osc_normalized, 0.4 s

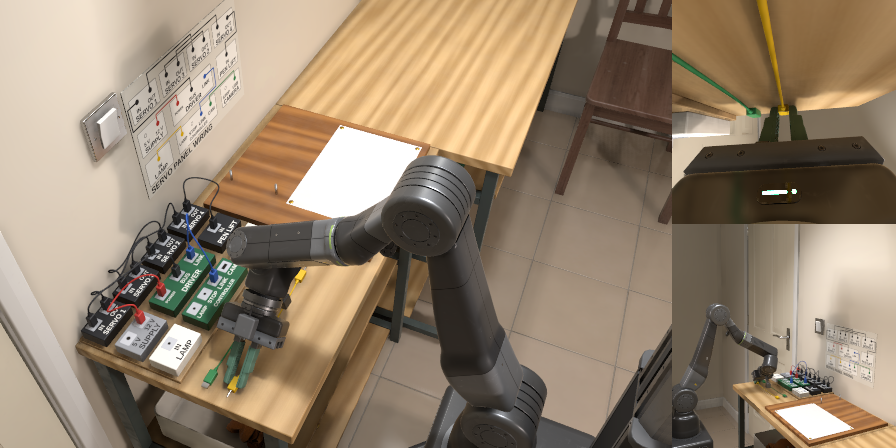R 497 124 16, 0 77 -64, -100 0 0, 14. Base. Camera 99 615 1045, 27 -63 -72, -91 -40 1

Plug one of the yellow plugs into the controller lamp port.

[-0.104, 0.172, 0.318, -0.071, -0.183, 0.091, 1.00, 0.000, 0.000, 0.000]
